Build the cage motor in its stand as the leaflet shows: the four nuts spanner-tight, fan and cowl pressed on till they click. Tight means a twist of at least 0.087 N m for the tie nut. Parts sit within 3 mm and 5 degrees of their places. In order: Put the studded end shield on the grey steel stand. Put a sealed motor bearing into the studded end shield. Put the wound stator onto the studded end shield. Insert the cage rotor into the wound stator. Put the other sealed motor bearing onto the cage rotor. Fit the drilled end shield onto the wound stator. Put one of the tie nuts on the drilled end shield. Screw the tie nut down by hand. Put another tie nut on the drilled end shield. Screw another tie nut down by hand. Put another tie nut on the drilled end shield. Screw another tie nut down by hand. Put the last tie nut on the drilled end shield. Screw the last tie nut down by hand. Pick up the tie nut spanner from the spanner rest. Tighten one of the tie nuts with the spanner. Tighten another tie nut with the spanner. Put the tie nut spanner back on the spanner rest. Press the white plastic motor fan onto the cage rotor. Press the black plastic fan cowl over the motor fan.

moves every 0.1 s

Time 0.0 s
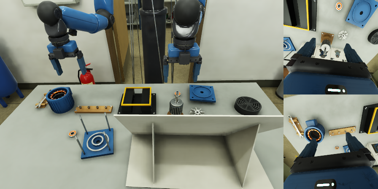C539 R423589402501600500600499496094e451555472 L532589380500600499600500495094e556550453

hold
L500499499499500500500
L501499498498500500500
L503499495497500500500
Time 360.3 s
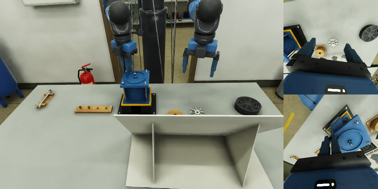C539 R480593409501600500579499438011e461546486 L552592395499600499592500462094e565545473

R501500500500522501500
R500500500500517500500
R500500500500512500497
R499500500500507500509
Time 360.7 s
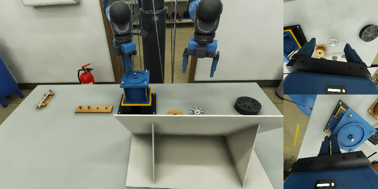C539 R481593408500600499559499419011e462546485 L552592395499600499592500462094e565545473

hold
hold
R499500501500500500497
hold
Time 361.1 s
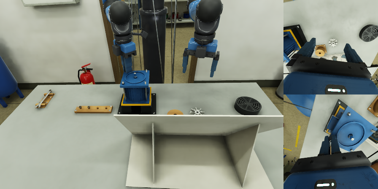C539 R481593408501600499557499418010e461546485 L552592395499600499592500462094e565545473

hold
R499500501500499500509
hold
R499500501500500501497
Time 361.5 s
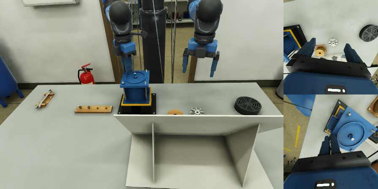C539 R481593408501600499558499418010e461546485 L552592395499600499592500462094e565545473

hold
hold
R499500501500500500514
R499500501500500500506
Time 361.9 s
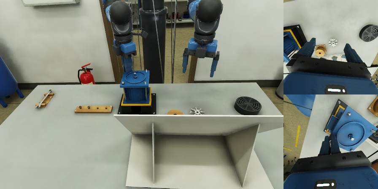C539 R481593408500600499557499418009e461546485 L552592395499600499592500462094e565545473

hold
hold
hold
R500499500
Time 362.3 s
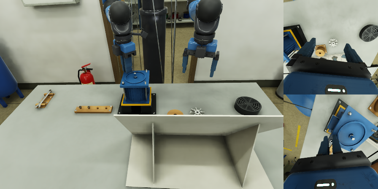C539 R480593408500600499557499418016e461546485 L552592395499600499592500462094e565545473

R500498500
R501497500
R501496500500498500500
R500495500500497500500
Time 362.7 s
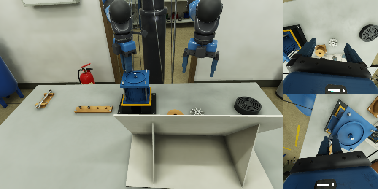C539 R481592408500600499559499419016e461546485 L552592395499600499592500462094e565545473

R499496500500494500500
R499498501500490500500
R499500501500485500500
R499501502501480500500
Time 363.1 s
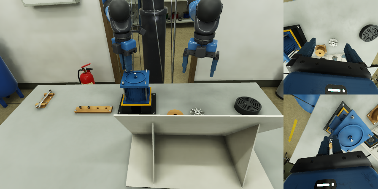C539 R480591409500600499570499429016e461546485 L552592395499600499592500462094e565545473

R499500501501476500500
R499499500500475500500
R499499501500475500500
R498501502500475500500
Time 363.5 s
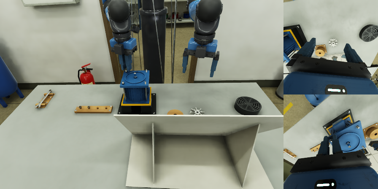C539 R480591409500600500593500464016e461546486 L552592395499600499592500462094e565545473

R498501501500475500500
R498500500500476500500
R499499500500476500500
R499499500500475500500
